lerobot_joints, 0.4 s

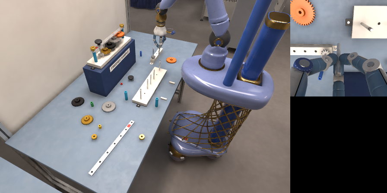R joints -4 19 -13 121 6 40 -76, 440 -52 182, 1 -1 -100, 46 89 -1, 2, tips 0 -10 146, 8 5 146, -7 4 146. Torso joints 589. Base. Camera 14 1005 822, 32 -62 -71, -89 -45 0
{"j1.pos": -3.9, "j2.pos": 19.4, "j3.pos": -13.2, "j4.pos": 120.7, "j5.pos": 6.1, "j6.pos": 40.0, "j7.pos": -76.0, "grip.pos": 1, "thumb_x.pos": 0.0, "thumb_y.pos": -10.0, "thumb_z.pos": 145.7, "index_x.pos": 7.8, "index_y.pos": 4.9, "index_z.pos": 145.7, "middle_x.pos": -6.8, "middle_y.pos": 3.9, "middle_z.pos": 145.9, "t1.pos": 589.4, "forward.pos": 0.0, "left.pos": 0.0, "turn_left.pos": 0.0}

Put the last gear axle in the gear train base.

{"j1.pos": -15.2, "j2.pos": 14.4, "j3.pos": -10.0, "j4.pos": 126.6, "j5.pos": 3.6, "j6.pos": 39.3, "j7.pos": -60.1, "grip.pos": 1, "thumb_x.pos": 0.0, "thumb_y.pos": 3.9, "thumb_z.pos": 137.8, "index_x.pos": -9.0, "index_y.pos": -5.0, "index_z.pos": 134.0, "middle_x.pos": 10.7, "middle_y.pos": -6.1, "middle_z.pos": 134.2, "t1.pos": 589.3, "forward.pos": 0.0, "left.pos": 0.0, "turn_left.pos": 0.0}
